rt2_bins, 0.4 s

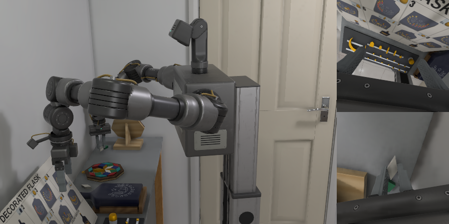R 492 -555 37, 0 0 -100, 97 23 0, 20. L 532 291 270, 0 0 -100, 0 -100 0, 110. Base. Camera 309 1408 814, -9 -95 -29, -99 10 -3

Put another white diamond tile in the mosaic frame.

0 121 172 151 127 129 151 221 128 128 128 128 128 128 0 128 128 128
